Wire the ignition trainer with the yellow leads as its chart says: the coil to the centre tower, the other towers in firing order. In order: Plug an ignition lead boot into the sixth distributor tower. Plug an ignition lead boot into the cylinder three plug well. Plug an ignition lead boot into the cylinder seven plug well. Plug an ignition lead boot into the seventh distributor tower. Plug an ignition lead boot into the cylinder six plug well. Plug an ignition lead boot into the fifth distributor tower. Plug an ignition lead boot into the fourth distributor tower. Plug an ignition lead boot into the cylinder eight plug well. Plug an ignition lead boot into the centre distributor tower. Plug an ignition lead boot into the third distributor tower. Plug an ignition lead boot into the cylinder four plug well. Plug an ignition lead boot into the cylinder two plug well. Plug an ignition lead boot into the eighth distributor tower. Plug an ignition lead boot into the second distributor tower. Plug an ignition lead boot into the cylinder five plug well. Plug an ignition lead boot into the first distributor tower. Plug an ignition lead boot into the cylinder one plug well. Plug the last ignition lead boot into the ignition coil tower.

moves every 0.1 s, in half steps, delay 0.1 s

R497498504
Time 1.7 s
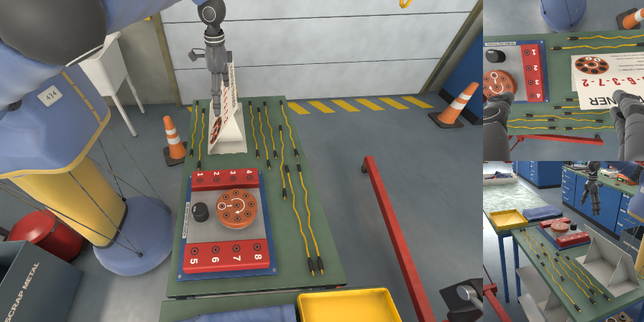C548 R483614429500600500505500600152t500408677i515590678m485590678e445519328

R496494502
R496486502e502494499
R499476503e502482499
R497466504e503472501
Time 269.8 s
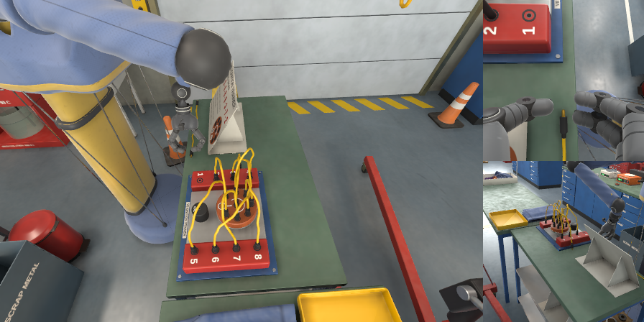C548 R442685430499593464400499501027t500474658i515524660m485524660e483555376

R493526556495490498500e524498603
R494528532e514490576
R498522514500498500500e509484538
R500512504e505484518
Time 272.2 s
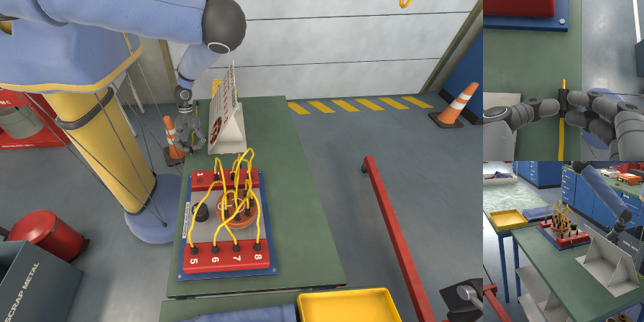C548 R442693440502594465400501497008t500483659i515514660m485513659e490549405

R503464467524512499500t500516491i500486493m500489495e479434376
R505470470524512499500t500517489i500484491m500487493
R503470471522512500500t500518488
R503470471524512499500m500486492
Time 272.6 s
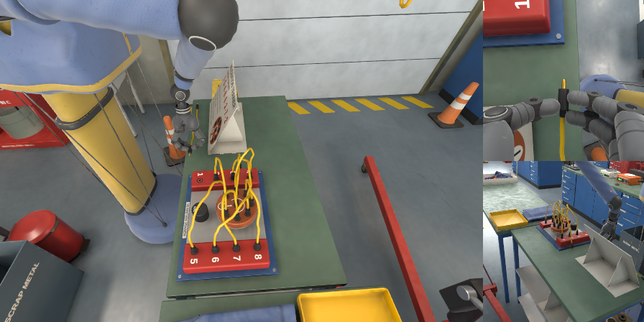C548 R443686433500598482400502506008t500483659i515514661m485513660e486536378

R503474471524514499500
R502480470523514497500t500519487i500482490m500485492
R500482469522514495500
R500484469522516495500
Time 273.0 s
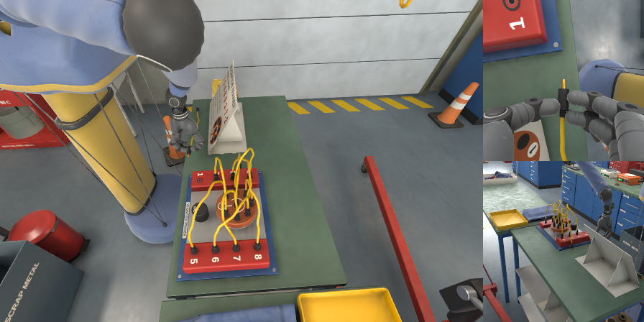C548 R444681427501600499401501517008t500483659i515514661m485513660e473531348

R501484470522516495500e393498366
R501484470521514493500
R500484469523516493500
R500486466522516491500
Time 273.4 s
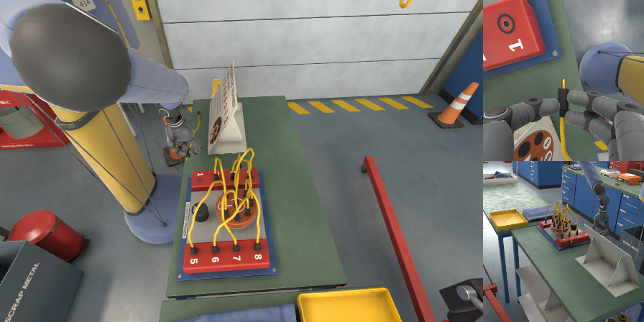C548 R444678420506599514404502528008t500483659i515514661m485513660e452531321

R501486463520518490500
R502486465519518488500e358514407
R502488465520518485500e352512414
R501488463520520485500e343518423
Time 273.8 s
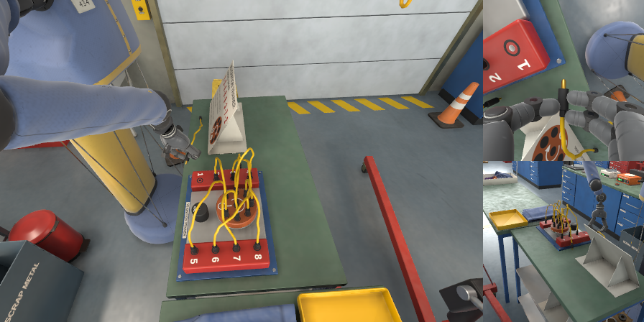C548 R445675412517595527409504541008t500483659i515514661m485513660e424533299

R501486463520520487500
R504482460519520484500
R508476458517522480500
R507474456518524477500
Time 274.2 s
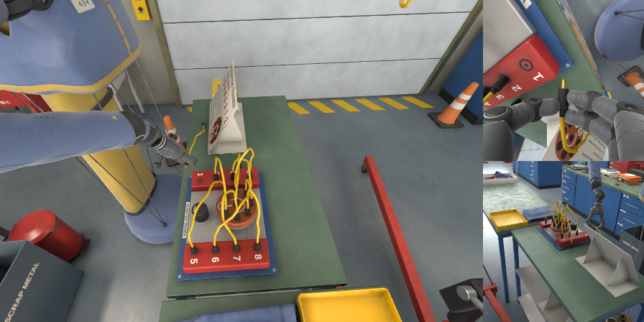C548 R447671403532588536417507556008t500483659i515514661m485513660e393536285

R507474456518526477500
R507474456517526476500
R510476450517530471500
R515480441518536466500
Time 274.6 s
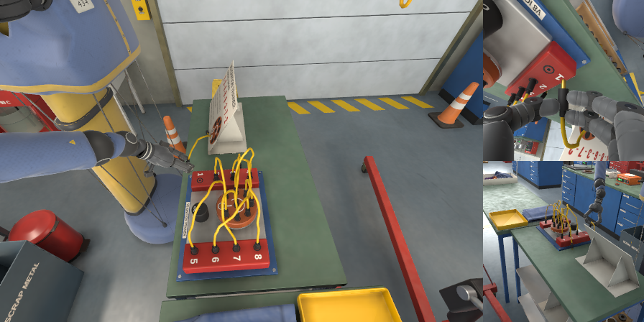C548 R450666393553576538431512572008t500483659i515514661m485513660e362540279

R516482435517538464500
R514482432517540464500e470518502
R514484427516542465500e505524502
R522488421515544463500
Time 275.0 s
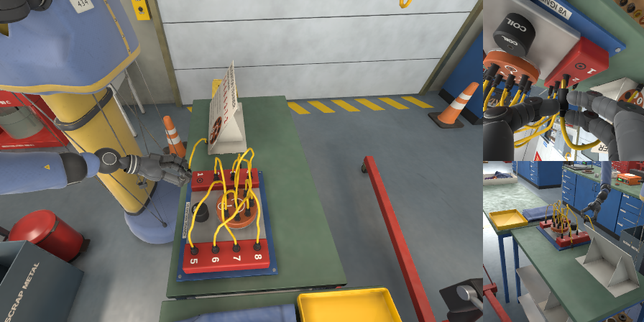C548 R454661377579556527459515590007t500483660i515514661m485512660e347543279

R531494416513544464500
R544504423513540469500
R560514447510530477500
R570520471506520486500e557558514
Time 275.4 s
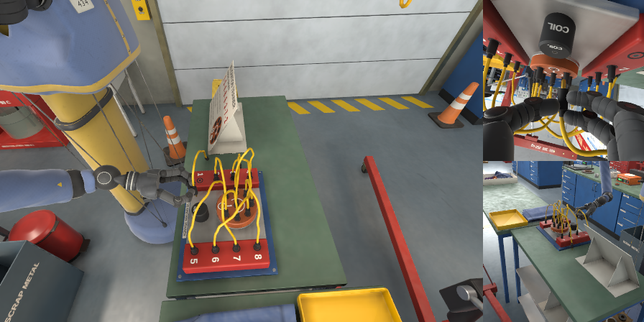C548 R463661358593535506489511599007t500483660i515513661m485511659e356552281

R573522489e529548512
R564518501501502497500e512536510
R550512506e503524505
R535508507500498500500e500516504
